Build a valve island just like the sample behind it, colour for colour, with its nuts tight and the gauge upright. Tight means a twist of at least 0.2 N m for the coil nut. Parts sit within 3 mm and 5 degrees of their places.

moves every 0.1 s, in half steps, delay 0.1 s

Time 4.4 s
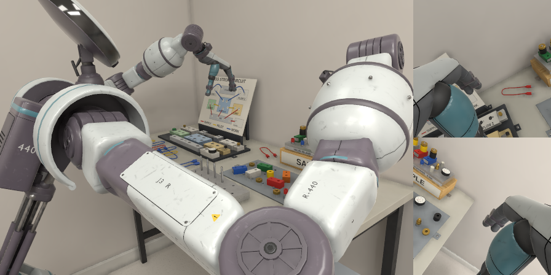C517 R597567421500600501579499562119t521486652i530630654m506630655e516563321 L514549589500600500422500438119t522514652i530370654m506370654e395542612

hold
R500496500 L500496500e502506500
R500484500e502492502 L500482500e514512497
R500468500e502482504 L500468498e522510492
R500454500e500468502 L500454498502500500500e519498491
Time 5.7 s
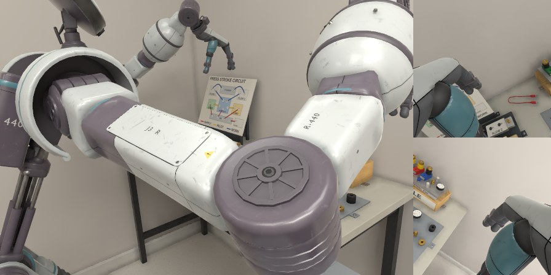C517 R597543421501600502578498562119t521486652i530630654m506630655e516542321 L513524588501600501421502438119t522514652i530370654m506370654e402534607

R498458500e492444495 L500458500e501468484
R500452500e491434491 L500454500e501464482
R500460500e489430489 L500462500500500500500e499470480
R500468500e487426487 L502472500e498476478
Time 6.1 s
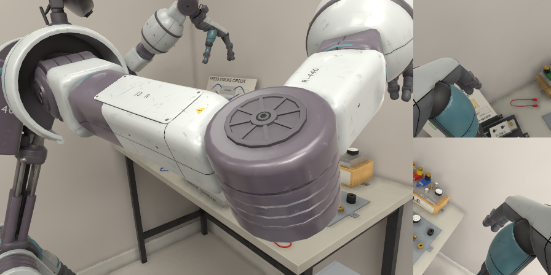C517 R597533421501600502578498562119t521486652i530630654m506630655e515529320 L513515588501600501421502438119t522514652i530370654m506370654e402526604

R502480500500500500500e485426485 L502482502e494480476
R504496500498500500500e491450491 L504500504498500502500e503500480
R504508502 L504512502e509516487
R502510504500500502500
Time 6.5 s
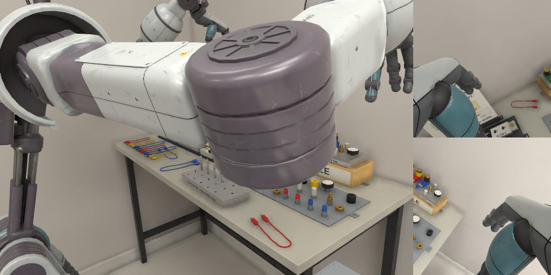C517 R597530420501600500578499562119t521486652i530630654m506630655e512514317 L513512589501600500421501438119t522514652i530370654m506370654e402522599

hold
R500490500
hold
Rm500499500
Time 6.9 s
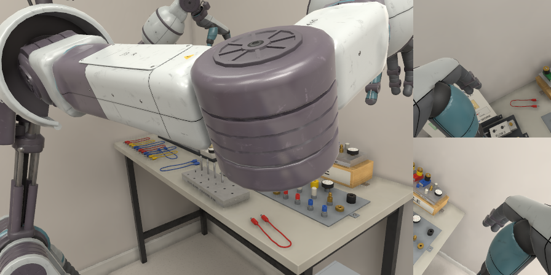C517 R597531421500600501578499562119t521486652i530630654m506630655e512514318 L514513589500600500421500438119t522514652i530370654m506370654e403525599

Ri498500500m500485501
Ri495500500m500447484
Ri493500499m502430455
Ri494500499m503447446
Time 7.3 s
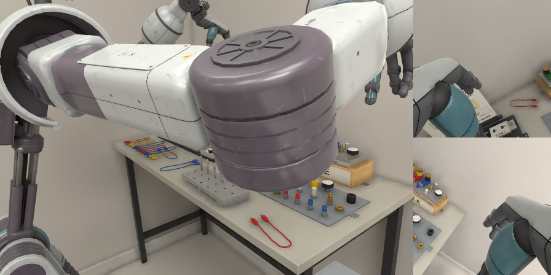C517 R597531421500600501578499562104t521486652i526629653m505591647e512514317 L514513589500600500421500438119t522514652i530370654m506370654e403525599

Rm502478461
hold
Rm500498492
Rm500500494
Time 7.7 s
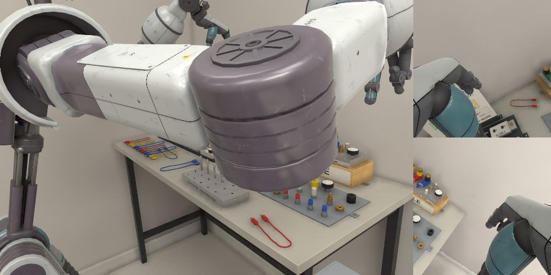C517 R597531421500600501578499562085t521486652i522629653m508554598e512514318 L514513589500600500421501438119t522514652i530370654m506370654e403525599

hold
hold
hold
R500498502
R500494506502502498500
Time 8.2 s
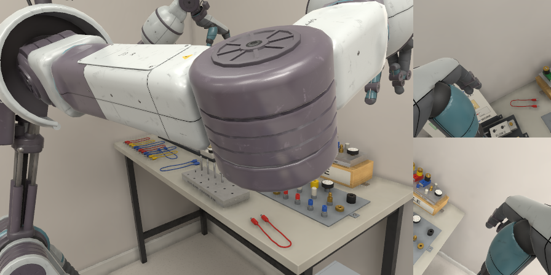C517 R597531421500600501578499562086t521486652i522629653m508555593e512514318 L514513589500600500421501438119t522514652i530370654m506370654e403525599

R501490510504504496500e496490494
R501484516506506494500e496484494
R500480522507506491500e496482494
R500474526511506491500e493482492
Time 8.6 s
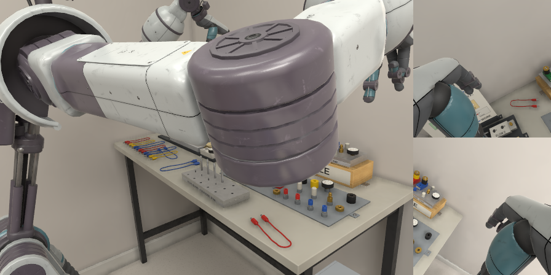C517 R597530423503600503580496560086t521486652i522629653m508555593e512513317 L514513589500600500421500438119t522514652i530370654m506370654e403525599

R498474532513508489500e493480492
R497466536517508489500e496474496
R491464543519508487500e493470492
R487458547521508486500e491466491
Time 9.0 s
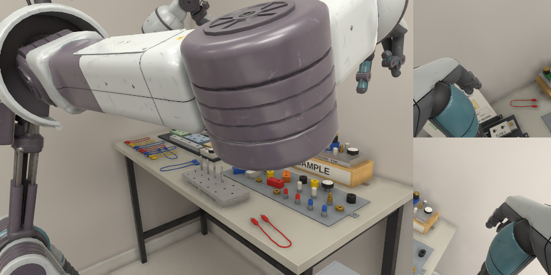C517 R597524430510599512582485555086t521486652i522629653m508555593e511508316 L514513589500600500421501438119t522514652i530370654m506370654e403525599

R481456549523506486500e491464493
R478454554527504488500e487468491 Le496498500
R474452558533502488500e485470489 Le498496502
R472460560535500487500
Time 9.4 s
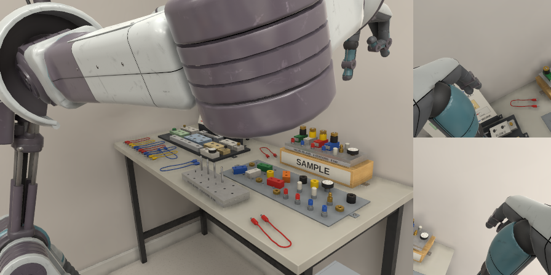C517 R593512442521593530582466545086t521486652i522629653m508555593e509500314 L514512589501600500421501438119t522514652i530370654m506370654e402524599

R479462566539496487500
R493474569543490487500
R511496569541488485500
R523510571535486485500e530572524
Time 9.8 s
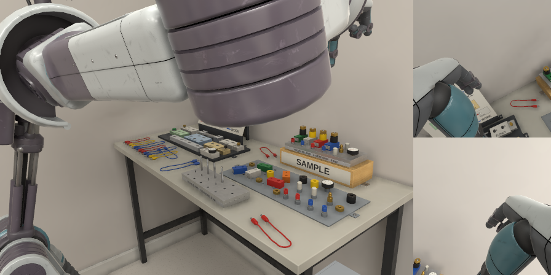C517 R589505457527579555577447536086t521486652i522629653m508555593e509503315 L513513589501600500421501438119t522514652i530370654m506370654e402524599

R525518574531484486500e537578535 Le504504498
R518520581529482484500e539574543
R500530588525480484500e540576549
R487524597523478484500e540574557
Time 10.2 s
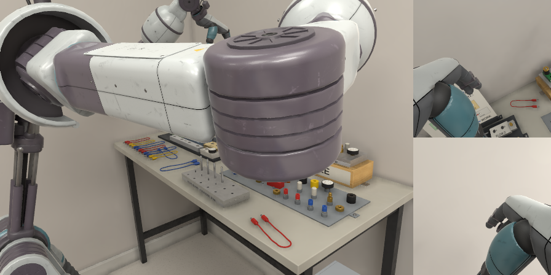C517 R593509474527562574566433532085t521486652i522629653m508555593e518519323 L514514588500600500421500438119t522514652i530370654m506370654e403525599

R472526606521474484500e541572565
R456532613519468483500e541570571
R440536619517464483500e540568577
R423532624515460481500e540558585
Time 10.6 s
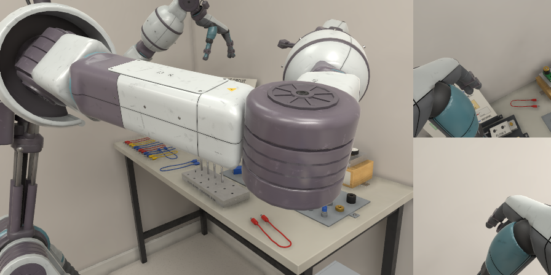C517 R587512494519549585553422534085t521486652i522629653m508555593e524530334 L513513589500600500421501438119t522514652i530370654m506370654e403525599

R405526625511454479500
R390528620504450478500
R385526606500450476500e538516587
R386528590494450476500e534506582
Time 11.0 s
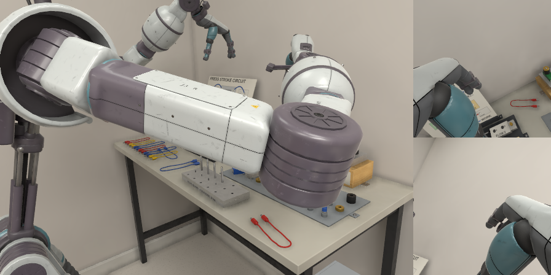C517 R566518520497542591528413541085t521486652i522629653m508555593e533538352 L514513589500600500421500438119t522514652i530370654m506370654e403525599

R389538572488452477500e533492576 L500500500
R396542558484454477500e531480568
R405548545480456477500e529472564
R414548534476458476500e524466560
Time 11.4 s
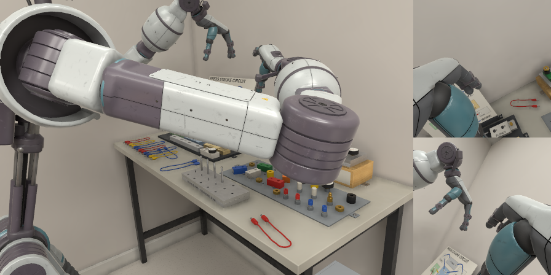C517 R541527536475550583496414551085t521486652i522629653m508555593e540538369 L514513589500600500421500438119t522514652i530370654m506370654e403525599

R425556523472462474500e522462557
R437560513470466474500e520460553
R450562506468470476500e520458551
R462560501468474476500e518458549
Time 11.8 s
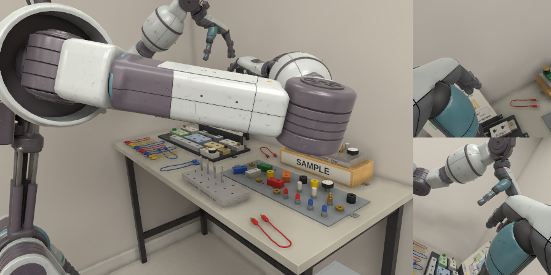C517 R524539541465570563465428560085t521486652i522629653m508555593e544531381 L514513589500600500421501438119t522514652i530370654m506370654e403525599

R474558496466476474500e515458547
R483552491466480474500e511456545
R493550488468484474500e509456541
R501546486470486476500e509460537
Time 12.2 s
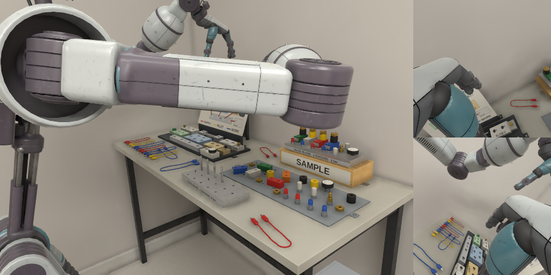C517 R518554539473589536441455567085t521486652i522629653m508555593e548521393 L514513589500600500421501438119t522514652i530370654m506370654e403524599

R507540483470488476500e506464534
R513534483472492478500
R515524485476494480500
R515524485479496481500
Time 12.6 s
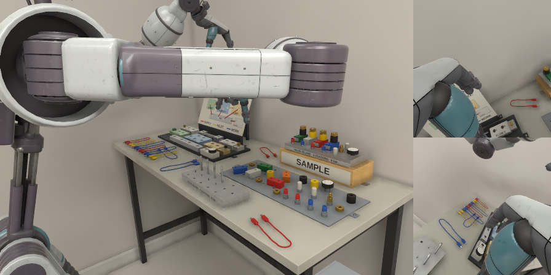C517 R520562535485597518431476569085t521486652i522629653m508555593e549516398 L514513589501600500421501438119t522514652i530370654m506370654e403525599

R515518487481496483500
R515512489485498487500
R511510491487498489500
R510508493491498493500
